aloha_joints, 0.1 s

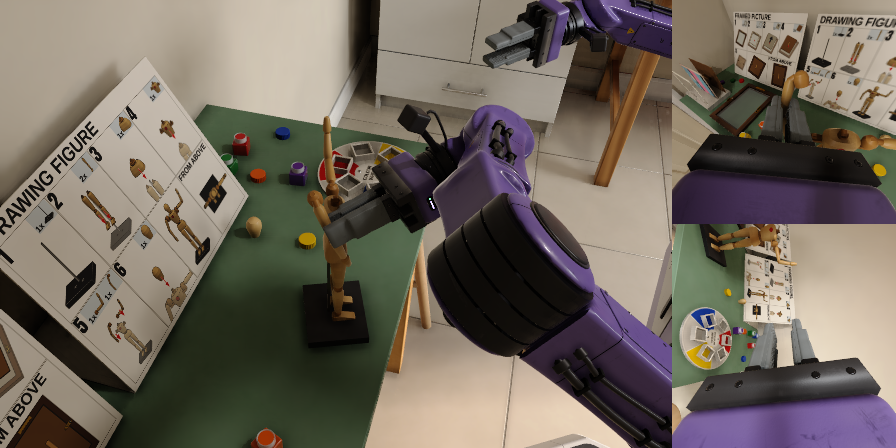R joints 124 107 64 120 -9 -52 32, 466 -302 269, 54 84 -8, 1 9 100, 23. L joints 135 19 61 116 13 146 52, 497 171 267, 61 72 -33, 66 -69 -29, 11. Torso joints 605. Base. Camera 241 639 807, 34 -62 -71, -88 -48 0
[2.365, 0.340, 1.057, 2.032, 0.234, 2.552, 0.905, 0.12, 2.172, 1.873, 1.114, 2.097, -0.160, -0.915, 0.560, 0.25, 0.605, 0.000, 0.000, 0.000]

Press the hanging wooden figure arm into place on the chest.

[2.415, 0.177, 0.967, 2.130, 0.199, 2.580, 0.984, 0.06, 2.172, 1.873, 1.116, 2.098, -0.161, -0.915, 0.562, 0.25, 0.605, 0.000, 0.000, 0.000]
